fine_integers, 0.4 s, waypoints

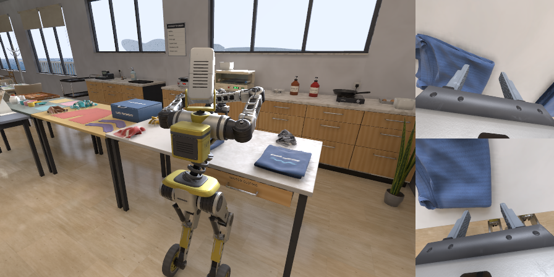R 297 84 981, 1 8 -100, -7 -99 -8, 68. L 514 78 981, 0 1 -100, -7 -100 -1, 68. Base. Camera -893 -486 1448, 84 40 -37, 43 -90 1
29718,8416,98056,-30612,1120,-115,6776,51418,7804,98108,-31300,1151,20,6822,0,0,0

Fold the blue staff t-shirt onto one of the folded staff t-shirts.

29624,5415,98029,-31355,1160,30,6776,51264,4677,98086,-31338,1145,13,6822,-4,13,1
